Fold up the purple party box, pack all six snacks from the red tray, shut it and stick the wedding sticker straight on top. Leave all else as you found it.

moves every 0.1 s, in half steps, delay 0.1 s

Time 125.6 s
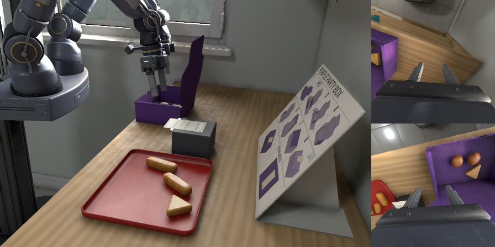C523 R483582507520598493532500595065e420470489 L484587608517598500497501600050e419474620

R513488370497512496500
R513490370497512496503
R513496366497514494500
R513502370497514494500
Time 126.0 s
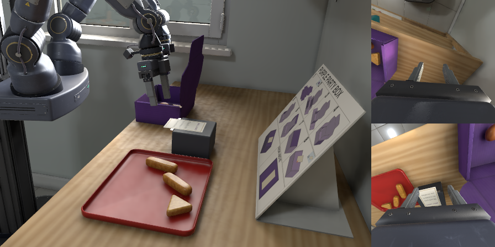C523 R486580479521597490541501591074e416470478 L484587608517598500497501600050e419474620

R516508372497514496500
R515516370497514496500
R515522370497514494500
R515526370497514494500
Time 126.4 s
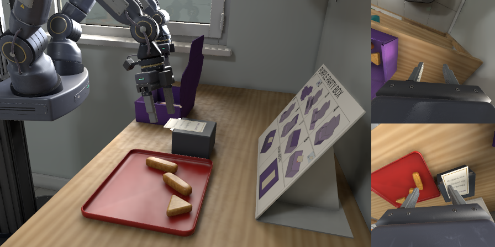C523 R489583450523596486551501586074e417474469 L484587608517598500497501600050e419474620

R516526376497512494500
R518528375495512497500
R516526376495514497500
R514524374497514494500e519556442
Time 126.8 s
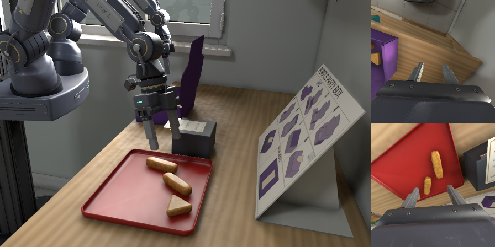C523 R494589423524595481559501581074e423482460 L484587608517598500497501600050e419474620

R511522381497512494500
R508522387497512494500
R507514418497508496500
R505508446497506496500
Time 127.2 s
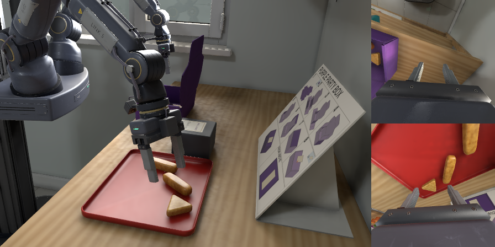C523 R496594398525594478566500575074e426494448 L484587607517598500497501600050e419474620

R503500479
R499498496
hold
R498498502500500500500
hold
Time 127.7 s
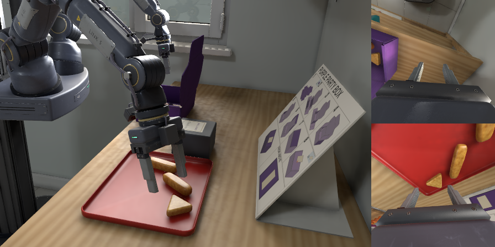C523 R497595393526594477567500574074e427499445 L484587607517598500497501600050e419474620

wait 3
R498496502
R501496504
hold
R498498502
hold
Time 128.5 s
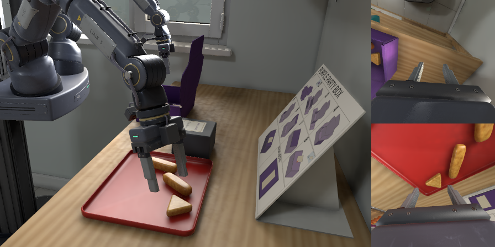C523 R497595393526594477567500574074e427499445 L484587607517598500497501600050e419474620

hold
R498504498500496500497
R499514496500492500500
R503528491500488500500
R506538487500486500497
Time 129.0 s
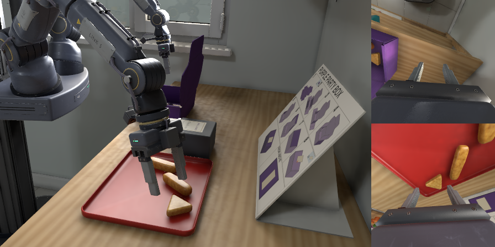C523 R497597393526594478564500577071e427500444 L484587607517598500497501600050e419474620

R509544491500488500500
R507540493500494500497
R506528497
R504518497500500498497
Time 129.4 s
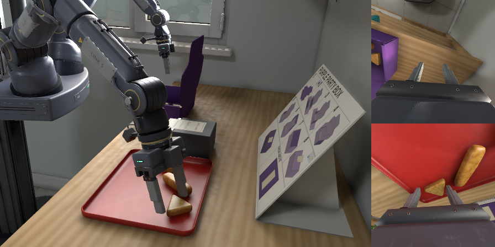C523 R499607390527594480559500581066e429508440 L484587607517598500497501600050e419474620

hold
R498500500498500500497
hold
R498496502500500500497
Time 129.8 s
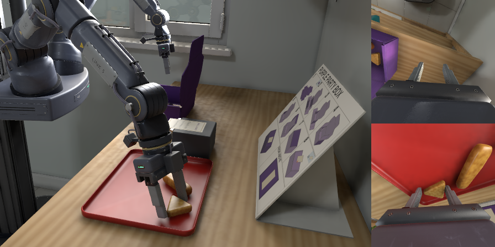C523 R500608390528594480558500581060e430510440 L484587607517598500497501600050e419474620

hold
R498498500500500500497
hold
R498498502500500500497
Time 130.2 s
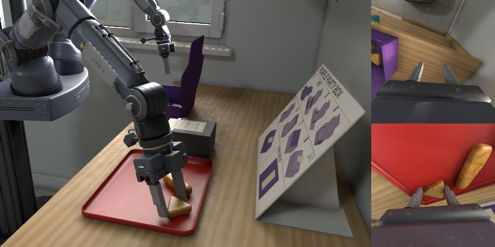C523 R500608390527594480558500581054e430510440 L484587607517598500497501600050e419474620

hold
R496486503
R495466505
R493448505
R491446508
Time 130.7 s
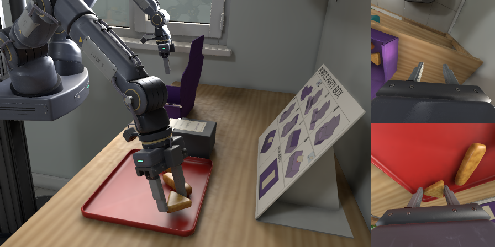C523 R499604390527594480558500581054e429508440 L484587607517598500497501600050e419474620

R495456505
R496478503
hold
hold
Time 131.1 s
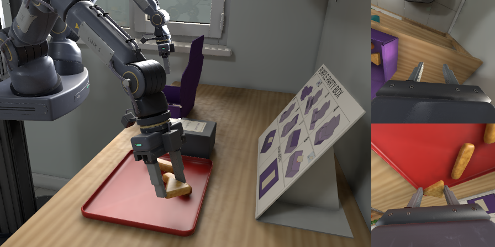C523 R498597391527594480559500581054e427503442 L484587608517598500497501600050e419474620

hold
R496478515500498500500
R491460534
R481456572500494498500
R471466606500490500500
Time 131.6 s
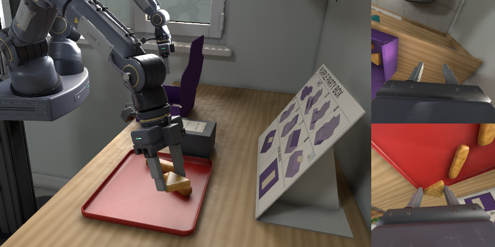C523 R498593394528594480558500582054e425499444 L484587607517598500497501600050e419474620

R466474625500490500500
R467480631500490500500
R467482631500490500500
R469480631500490502500
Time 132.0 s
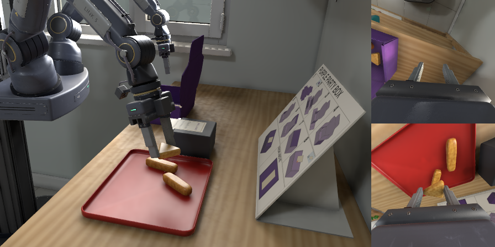C523 R491588419530594482552500586054e419483455 L484587608517598500497501600050e419474620

R469480631500490502500
R471480630500490500500e473462547
R470482628500490500500
R469482631502490500500
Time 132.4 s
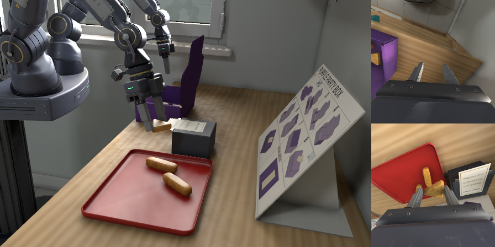C523 R485584446531594484545500589054e413473466 L484587608517598500497501600050e419474620

R466482629502490502500
R466482629500488502500
R478484629500488500500
R495488631500490500500
